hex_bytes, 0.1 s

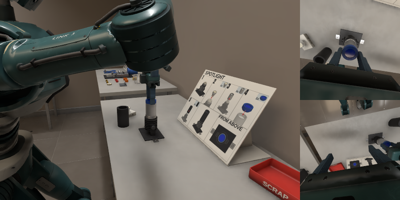R -7 88 577, 0 100 0, -33 0 94, 110. L 3 255 808, 0 100 0, 26 0 -97, 46. Base. Camera 419, 0 30 95, 100 0 0

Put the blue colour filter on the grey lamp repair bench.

8008008008008008000008007FF7E58008008009C9800800800
